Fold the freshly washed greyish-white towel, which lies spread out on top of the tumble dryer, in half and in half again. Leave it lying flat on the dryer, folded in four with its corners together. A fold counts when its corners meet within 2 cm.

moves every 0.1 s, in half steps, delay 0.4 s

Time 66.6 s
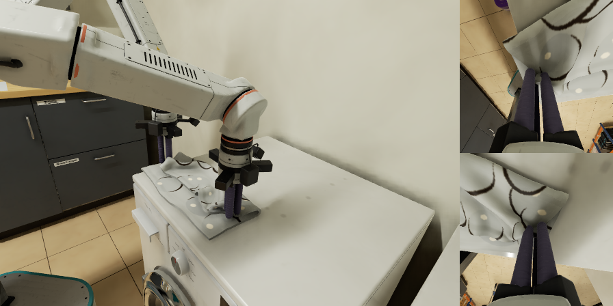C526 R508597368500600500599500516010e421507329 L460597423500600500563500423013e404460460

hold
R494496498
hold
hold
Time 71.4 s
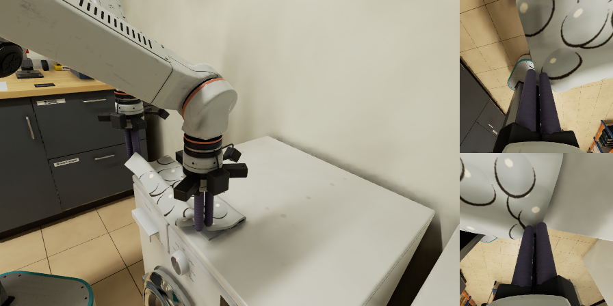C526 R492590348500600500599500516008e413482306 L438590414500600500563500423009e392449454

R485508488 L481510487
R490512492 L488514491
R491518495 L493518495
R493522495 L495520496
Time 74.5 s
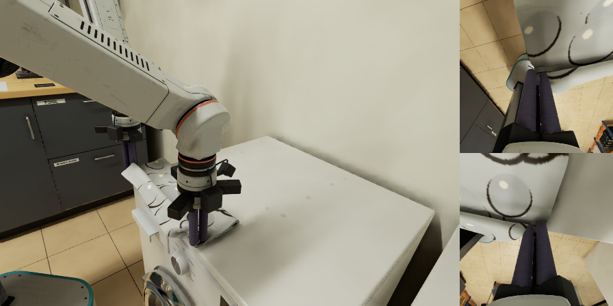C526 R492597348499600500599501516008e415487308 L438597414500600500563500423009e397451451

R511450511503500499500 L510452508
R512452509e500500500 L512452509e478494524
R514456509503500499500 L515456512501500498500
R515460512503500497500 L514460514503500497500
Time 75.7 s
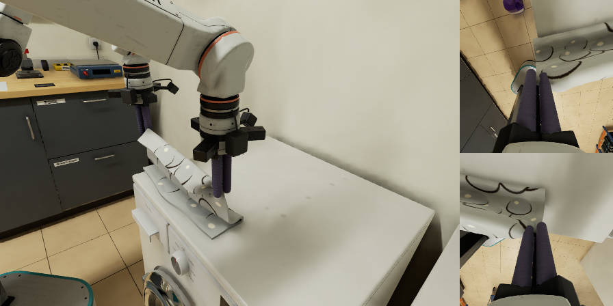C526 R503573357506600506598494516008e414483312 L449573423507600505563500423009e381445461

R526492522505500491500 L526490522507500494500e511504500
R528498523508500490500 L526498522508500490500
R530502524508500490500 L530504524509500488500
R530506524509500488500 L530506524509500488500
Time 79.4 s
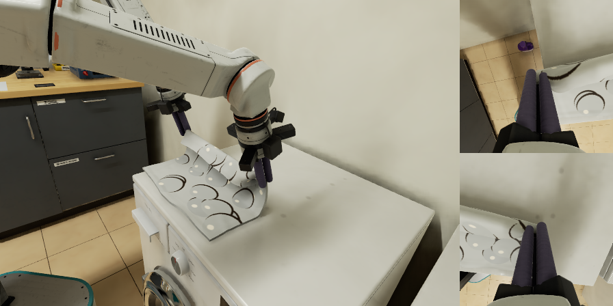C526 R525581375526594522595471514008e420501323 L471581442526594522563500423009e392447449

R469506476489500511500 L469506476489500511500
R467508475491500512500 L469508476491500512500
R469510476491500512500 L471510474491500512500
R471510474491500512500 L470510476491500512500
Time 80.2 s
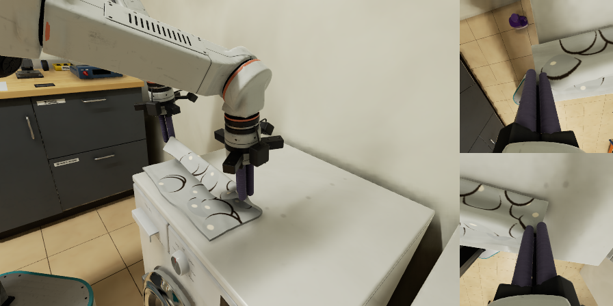C526 R513584366509599508598490516008e419498322 L459584432509599508563501423009e392451461

R480518484495500507500 L482518485493500506500
R484514486495500507500 L484516486496500505500
R489510489 L487510489497500503500
R491504495
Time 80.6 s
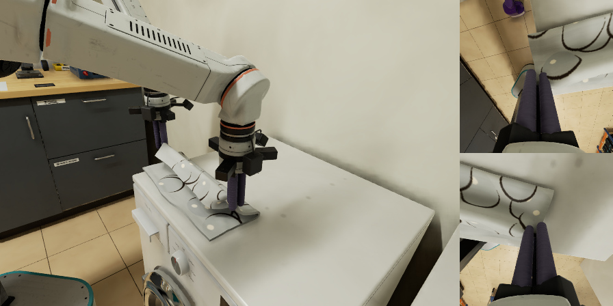C526 R509589362503600503599497517008e419498321 L455589429503600503563500423009e395454465

hold
hold
hold
hold
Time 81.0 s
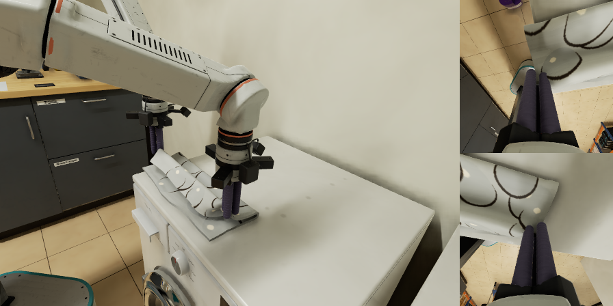C526 R507591360500600501599500517008e420499321 L453591426500600500563500423009e396456466

hold
R498498499
hold
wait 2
R499502502 L502502501
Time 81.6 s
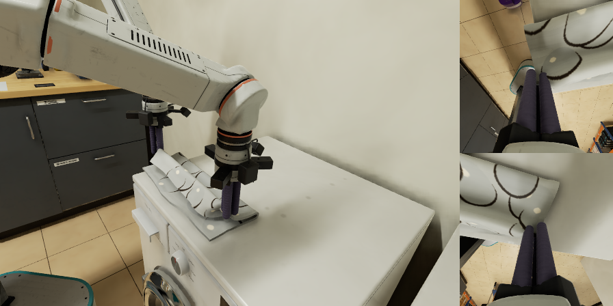C526 R507591360500600501599500517008e420499321 L453591427500600500563500423009e396456466

R504508506 L507506503
R506514507 L509512505
R506514507 L506514507
R503514503 L504512506
R502512501 L503510503
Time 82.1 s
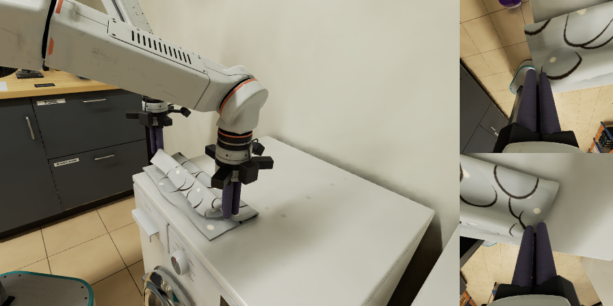C526 R507592361500600501599500517008e420501323 L453592427501600500563500423008e397457466

R498510499 L500510500
R496510499 L499508497
hold
hold
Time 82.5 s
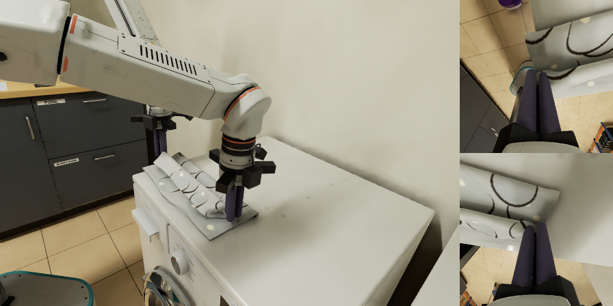C526 R509596362499600501599500517008e421506325 L455595429500600500563500423008e400459466

L498498499
hold
hold
R497498497500500500514 L496498499500500500514
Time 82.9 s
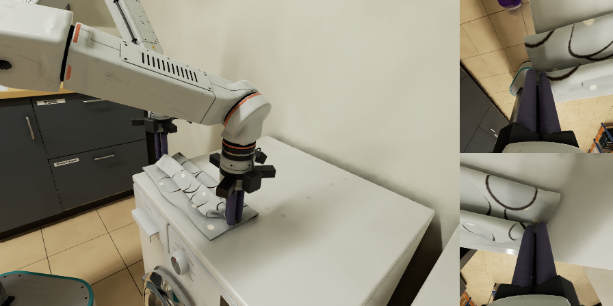C526 R509597362500600501599500517008e421507325 L455597429500600500563500423008e400459465

R500498496500500500509 L496496500500500500510
R500496494500500500521 L495496502500500500526
R498496493 L492496504
R499494491500500500525 L490494503502500501525
R499488491 L492488504
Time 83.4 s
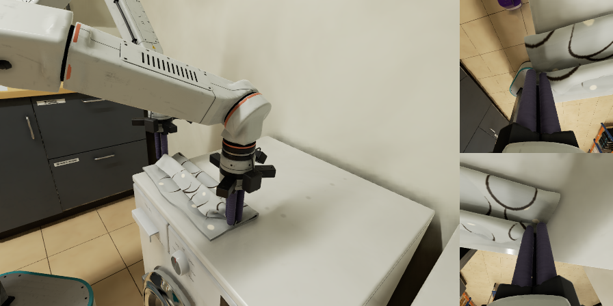C526 R509597362499600501599500517021e421507325 L455597429500600500563500423012e400459465

R498480493 L494482500500500500500e493500512
R493472497 L498474495
R488466504 L503468491
R483468511 L506470483
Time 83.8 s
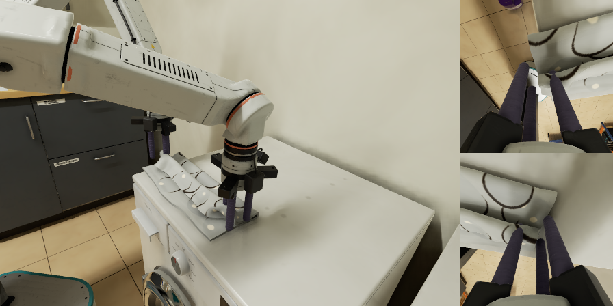C526 R510597361499600500599501517043e421507325 L454596430500600501563500423044e399458466

R481476516500502500506 L510476478500500500505
R482486515 L512484479
R485492512500500500500 L510492485
L505496491
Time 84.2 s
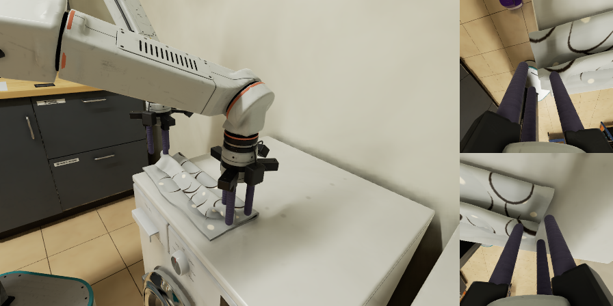C526 R509591362500600500599500517043e420502324 L455591429500600500563500423044e396456467

R493498502500500500497 L500496496500500500497
hold
hold
L498498499
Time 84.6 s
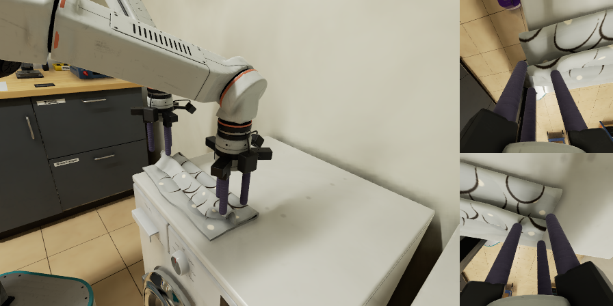C526 R506588365500600500599500516049e419498325 L457588425500600500563500423049e397456465

hold
hold
hold
R506504507500500500510 L500508504501500498510
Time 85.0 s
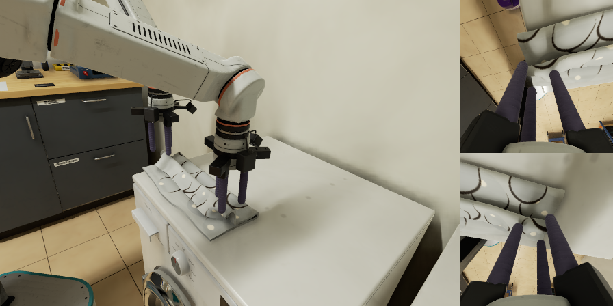C526 R506588365500600500599500516046e419498325 L457588425500600500563500423046e397456465

R512514515 L500516511
R508524514 L501522509e519518505
R501524503 L499524502
R496524499 L496524499
R495522496 L495522496
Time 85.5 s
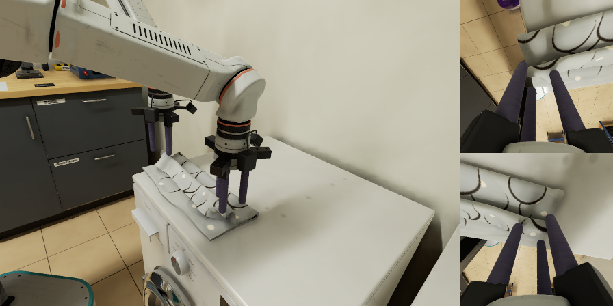C526 R507589366499600500599501516046e420503328 L457589426501600500563500423046e398457465

R494518498 L497516497
R496512499 L498514499
R496508499 L500510500500500500500
R497506497500500500506 L498504499500500500505
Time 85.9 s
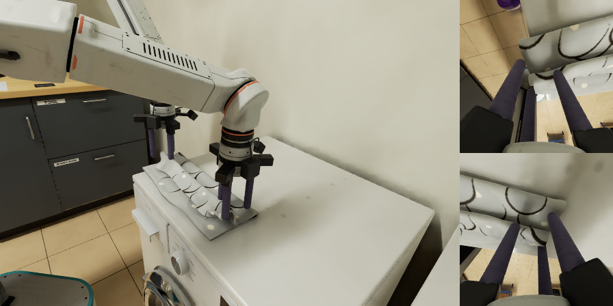C526 R508595368499600500599501516056e421506329 L458595427500600500563500423056e401459464

R496504494500498500500 L494500498
R495502492501498498512 L492500499500502500510
R495502490501498498500
R495502490500498500506 L494498498500502500505
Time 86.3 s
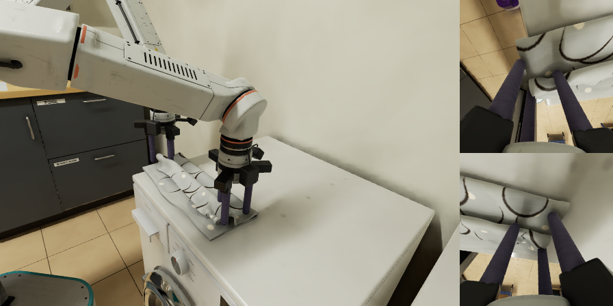C526 R508598368499600500599501516056e421508329 L458598427500600500563500423056e403460463

R495502490 L493498497
R495502490500498500506 L493498497500502500505
R495502490 L492498499
R495502490501498498506e502508488 L492498499502502501505
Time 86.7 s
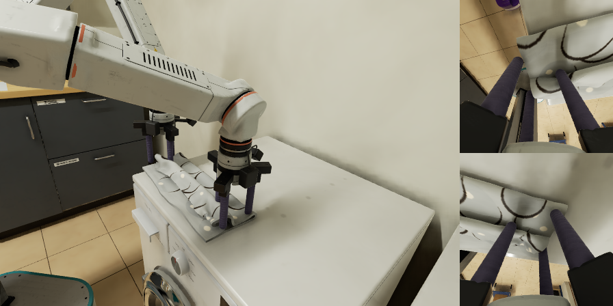C526 R508598366499600500598501517073e421507328 L457598427500600500562500422070e403460464

R495500490 L493498497
R495502490501498498506 L493498497500500500505
R495502490 L492498499
R495502492 L494500500500502500500
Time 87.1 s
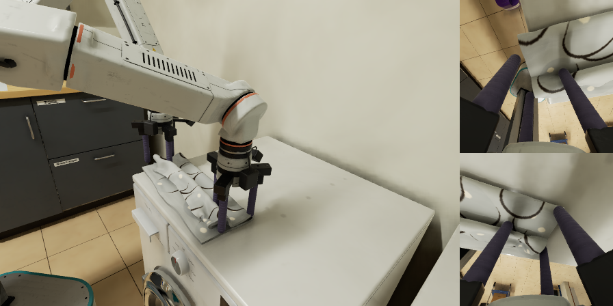C526 R507598365499600500598501518085e421506326 L456598426500600500561500421080e402460464

R496502492
L496498499
hold
hold
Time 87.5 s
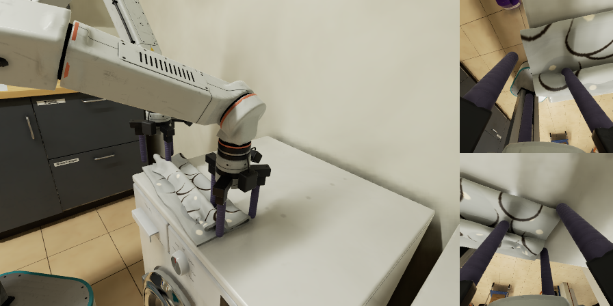C526 R507598364499600501598501519092e421505324 L454598426500600500561500421086e401460464

R498496495 L499500497499500502500
R498492495 L497500497499500502505
R498488495 L494500498499500502500
R497482497 L492500499499502502511
R498478499 L492498499
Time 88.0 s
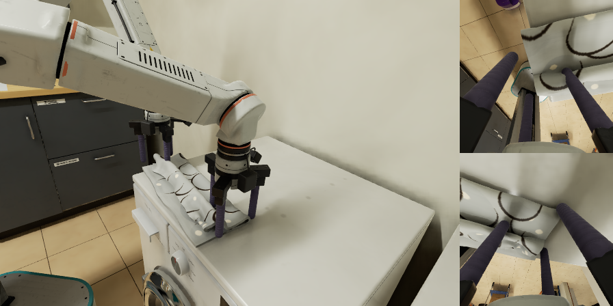C526 R507598363499600501598501519092e421505324 L454598426500600500560500420086e401460464

R496480499500500500492 L492498499500502500500
R497480497500502500500 L494500500503502497500
R496480494500506500483 L498500499504500495505
R495480492500508500500 L499498502
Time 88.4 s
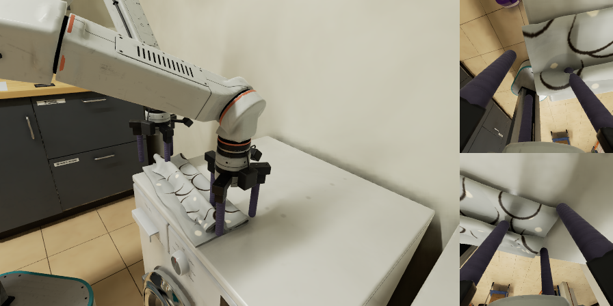C526 R507595363500600501598500519092e420503323 L453598426499600499560500420097e401460465

R493482491500508500492 L500498504501500498507
R491484490500508500500 L502498507e506506507
R490486488500508500495 L500498504500498500506
R492488486500506500500 L500500504
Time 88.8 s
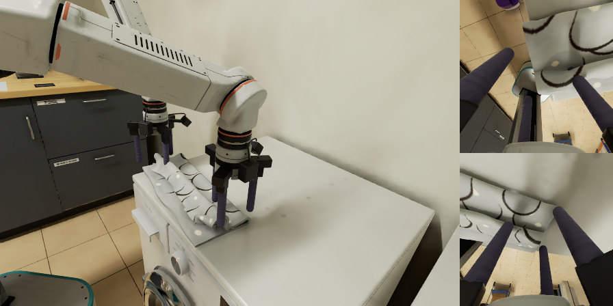C526 R506591362499600500599500516074e420500323 L453599426501600501559500419102e401459463

R492492488500504500500 L500500504
R495494492
hold
hold
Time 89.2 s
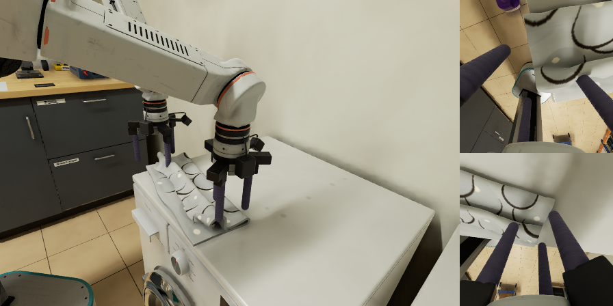C526 R505588361500600500599500510061e419496321 L453598428502600501560500420115e401459464

hold
R498498510498500499493 L498480499
R501496522497498501487 L496464499e485492512
R499496525496496500500 L496460500
R499496521496498500492 L498466499
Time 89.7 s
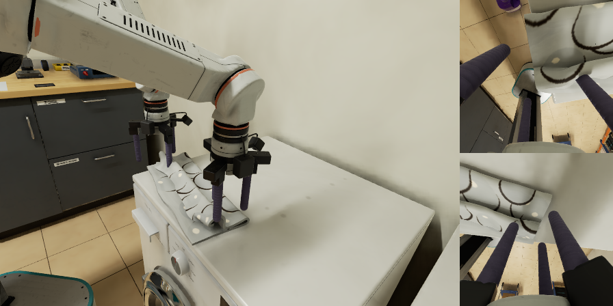C526 R505588359500600500600500509061e419495320 L454599428502600501560500420115e401459464

R499498519496498500500 L499472497
R500498517496498499494 L501478498502500501479
R501498515496498499500 L505486498501500503500
R499498515496496500494 L512492496500498504460
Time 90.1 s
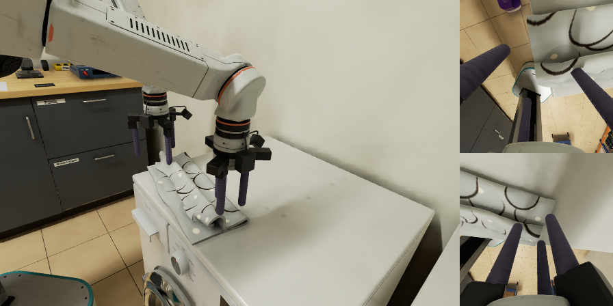C526 R505587364499600498599501511043e419498326 L453592429502600501560500420115e396456467

R499498515 L525494496500496506460e526524503
R500498513496498499494 L537494499500498506460
R499498508496498500500 L541494498500498506478
R498498506496496500494 L542494496500498506473
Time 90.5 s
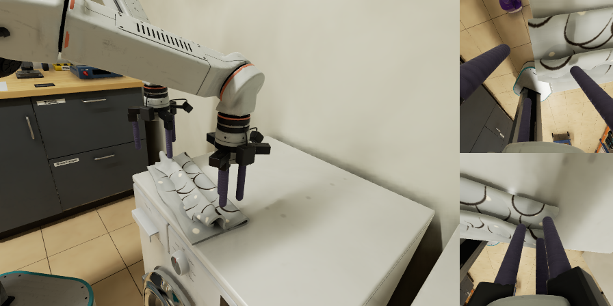C526 R506587368499600494599502512030e419502331 L455588428500600501560501420108e396456466

R497498503496496499500 L538496495500498504500
R496498500496498499497 L529496496500498504486
R496500499497498501500 L516498497500498504500
R496502499497498501500 L505504498501498503500
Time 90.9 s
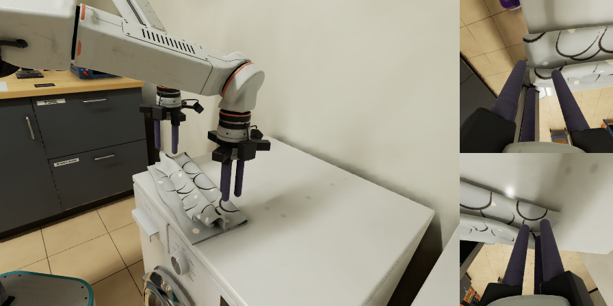C526 R507587371498600491599503515018e419506335 L463587428495600501562504421047e402461466

R494512498 L500512500
R495520496 L498518499e516518504
R495526496 L498524499
R496526499 L498526499
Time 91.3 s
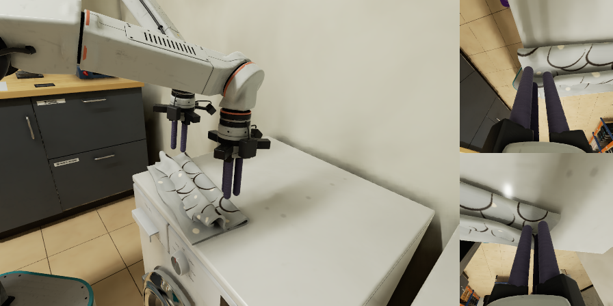C526 R507588372499599489599503517014e419508338 L469587428491600501563507422022e406464464

R497522497 L498524499
R497518497 L499520497
R494516498 L497516497
R493514497501500498507 L496512499500500500507
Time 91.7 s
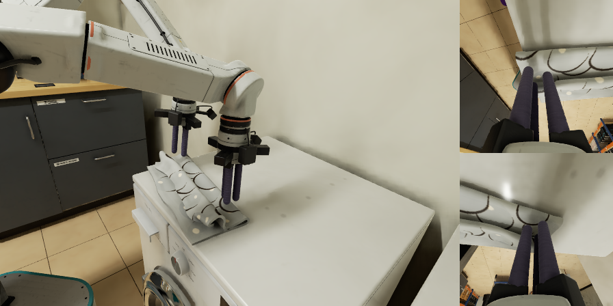C526 R507593372498599488599503517014e419511338 L469592428491600502563507422022e408466464

R493506495503500499500 L494506498499500497500
R493500491504500500512 L493500497500500496514
R491498490506500500500 L491498497
R493498491504500500508 L489498496501500498508
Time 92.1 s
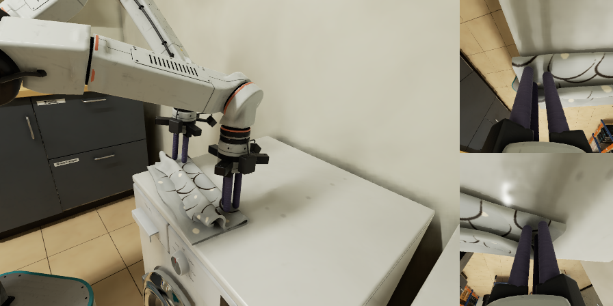C526 R507597372499599488599503517014e420513338 L469597428491600502563507422022e410468463

R493498489504500500500 L488500498499500497500
R493498491504500500507 L490500498499500497507
R493498491 L490498498501500498500
R493498491502500501508 L491498497501500498508
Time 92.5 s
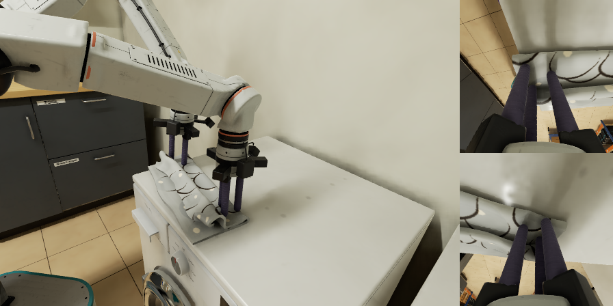C526 R506598370499600491599502517034e420509334 L468598428493600501563506422041e409467463

R493498489 L489498496501500498500
R495498490503500499500 L489498496
hold
hold
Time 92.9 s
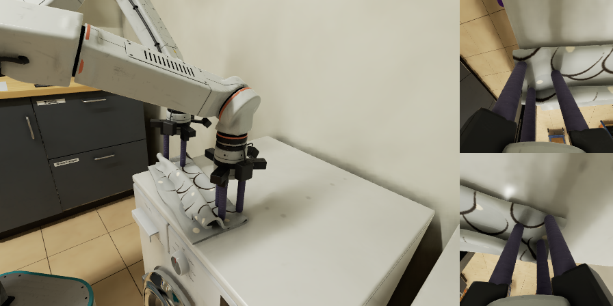C526 R505598369499600493599502517048e420506331 L466598428495600501563504422056e408465463

hold
hold
hold
hold
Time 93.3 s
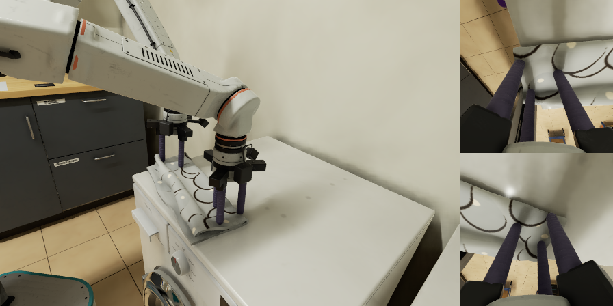C526 R505598367499600495599501517051e420505330 L465598427495600501563504422059e407465463

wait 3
L496498500500502500504
L494498500501502498508
L492498499501502498500
L493498497500504500504
L494498498498504499500
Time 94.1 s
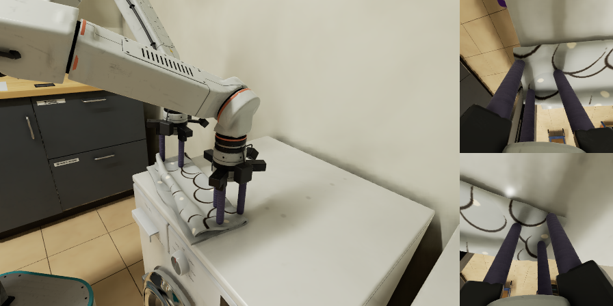C526 R505598368499600495599502517051e420505330 L465598427495600501563504422059e407465463

L494498500500504500504
L494498500
L494498498501502498500
Le504508508
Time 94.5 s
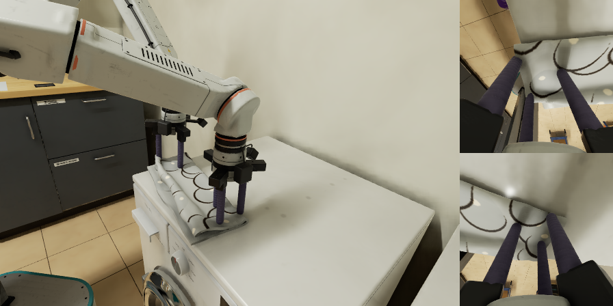C526 R505598368499600495599501517051e420505330 L463598427496600501561503421071e406464464

hold
hold
hold
hold
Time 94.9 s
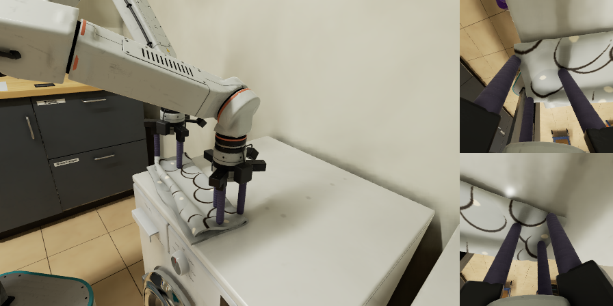C526 R505598368499600495599502517051e420505330 L463598427497600501559503420074e406464464

R496482499 L498482499
R496468499 L499468502
R497466497 L499464502
R495474496500502500495 L499468502
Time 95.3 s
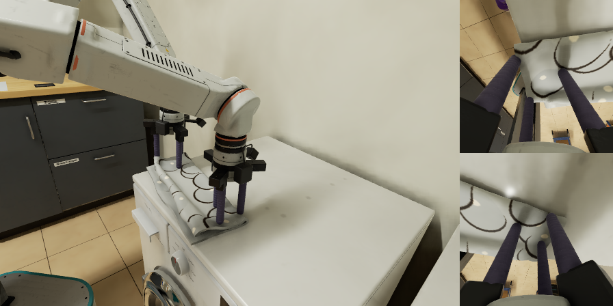C526 R505598368499600495599502517051e420505330 L463598427497600501559503420074e406464465

R496482494501502498500 L500476500
R493492491500500496489 L500482500499500502508
R485496484500500494500 L496488499500502500500
R475496476501500492491e490456464 L492494499500502500520
